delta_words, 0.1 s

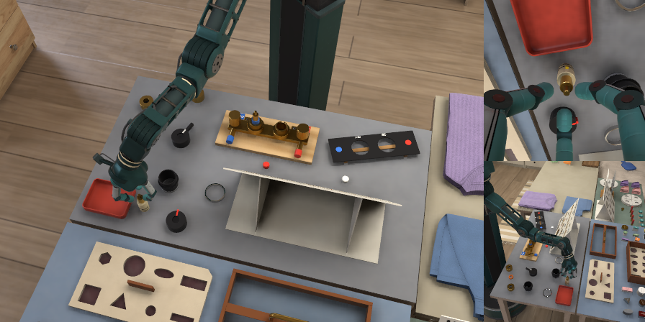R -324 1225 659, 0 100 0, 82 0 57, 29, tips 0 -23 152, 20 11 152, -20 11 152. Base. Camera 1321, -3 85 53, 100 3 0

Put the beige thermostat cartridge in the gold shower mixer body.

R down 2 away 1 open 1t500501500i499500500m500501500 B500500500
